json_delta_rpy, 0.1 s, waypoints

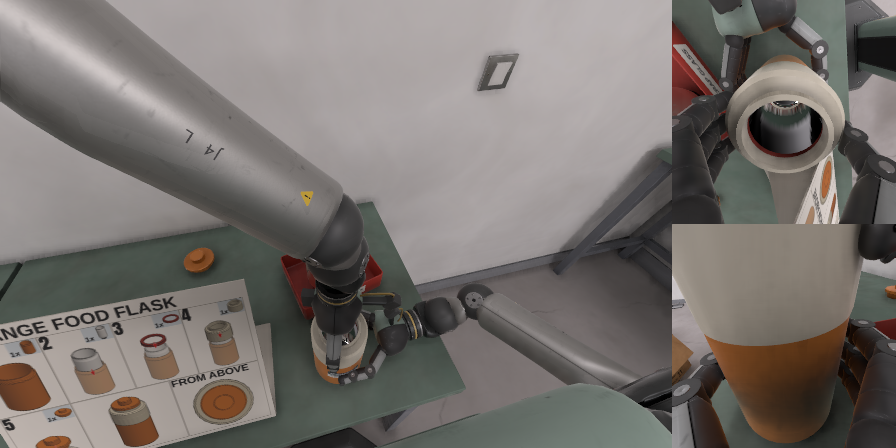R 329 -76 64, -2 100 -8, 100 2 0, 94, tips 0 -59 145, 23 52 146, 0 53 146, -23 53 146. L 328 -73 155, 0 0 -100, -94 34 0, 97, tips 0 59 145, 23 -53 146, 0 -56 146, -23 -50 146. Base. Camera 131 -22 657, 66 -17 -73, -25 -97 0

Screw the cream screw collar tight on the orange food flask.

{"right": {"position": {"x": -0.6, "y": 0.7, "z": -0.1}, "rotation": {"roll": 0.0, "pitch": 0.3, "yaw": 1.4}, "grip": 0.64, "thumb": {"thumb_x": 0.0, "thumb_y": 32.0, "thumb_z": 0.0}, "index": {"index_x": 0.0, "index_y": -16.0, "index_z": 1.0}, "middle": {"middle_x": 0.0, "middle_y": -17.4, "middle_z": -0.1}, "ring": {"ring_x": 0.0, "ring_y": -17.0, "ring_z": 1.0}}, "left": {"position": {"x": -2.1, "y": -1.1, "z": 1.3}, "rotation": {"roll": 0.3, "pitch": 0.4, "yaw": 1.3}, "grip": 0.67, "thumb": {"thumb_x": 0.0, "thumb_y": 1.1, "thumb_z": 0.0}, "index": {"index_x": 0.0, "index_y": -1.0, "index_z": 0.0}, "middle": {"middle_x": 0.0, "middle_y": -1.0, "middle_z": 0.0}, "ring": {"ring_x": 0.0, "ring_y": -1.0, "ring_z": 0.0}}, "base": {"forward": 0.7, "left": -0.4, "turn_left": -0.1}}
